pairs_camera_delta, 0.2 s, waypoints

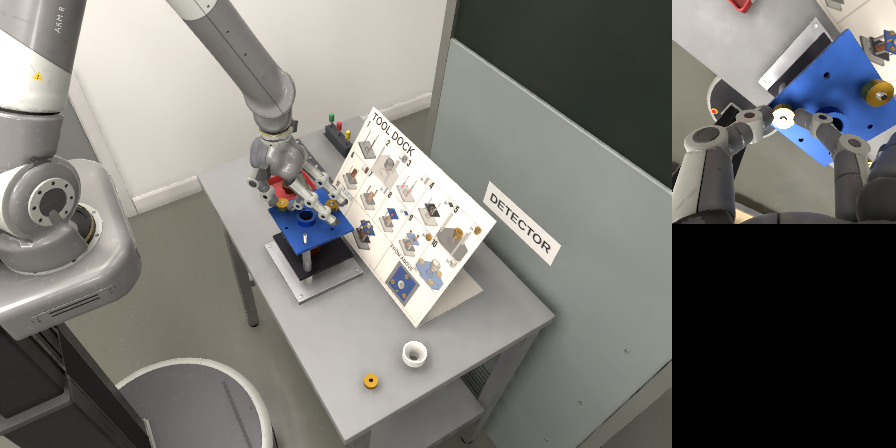R -116 -51 1098, 0 66 75, 95 25 -21, 21, tips 0 -24 176, 30 126 156, 0 20 177, -30 126 155. Base. Camera 1792, -1 -66 -75

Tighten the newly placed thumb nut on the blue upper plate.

position x=+0 y=+1 z=-1 rotation rx=-0.2 ry=+18.7 rz=+20.8 grip=-15 thumb thumb_x=+0 thumb_y=+12 thumb_z=-4 index index_x=+0 index_y=+0 index_z=+0 middle middle_x=+0 middle_y=-16 middle_z=-6 ring ring_x=+0 ring_y=-1 ring_z=+0 | base forward=+0 left=+0 turn_left=+0.0
